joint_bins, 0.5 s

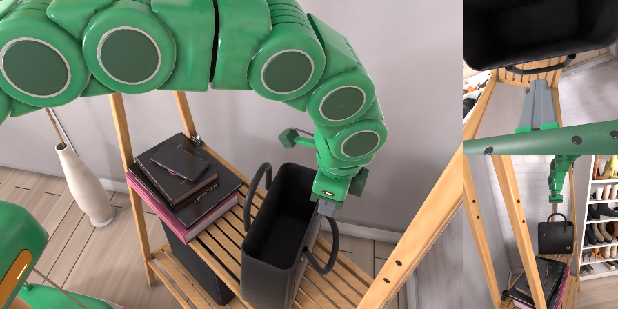R joints -11 18 -7 12 9 26 32, 760 266 279, 1 1 -100, 20 98 1, 0. Camera 712 -117 835, -20 63 -75, 97 25 -5

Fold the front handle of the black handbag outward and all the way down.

109 111 125 151 146 114 129 0
